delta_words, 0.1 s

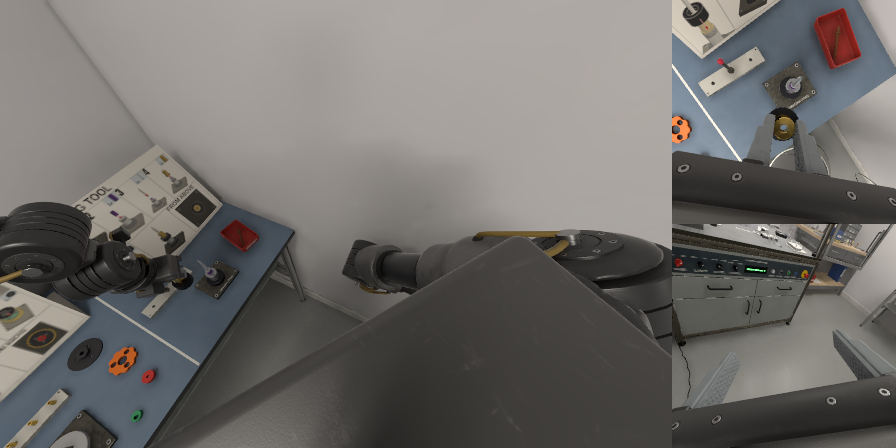R 402 656 -73, 39 36 -85, -67 -51 -53, 110. L -396 518 223, -13 93 35, 94 0 34, 23. Camera 733, 0 81 59, 100 0 0

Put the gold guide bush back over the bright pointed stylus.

R right 0 tipaway 0 L left 5 up 4 away 48 tipaway 0 close 22
